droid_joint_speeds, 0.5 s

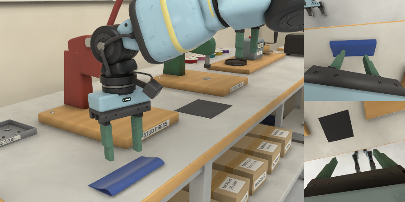R joints 135 5 -85 91 -74 96 -92, 429 53 186, 0 0 -100, 0 -100 0, 110. L joints -10 115 14 76 116 -74 -24, 459 614 56, -5 0 -100, 30 95 -2, 55. Torso joints 386. Camera 47 1095 343, 56 -78 -28, -82 -58 0

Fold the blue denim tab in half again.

[0.00, 0.00, 0.00, 0.00, 0.00, 0.00, 0.00, 0.00, 0.18, -0.09, -0.11, 0.10, -0.07, 0.05, 0.43, 0.50, 0.000]
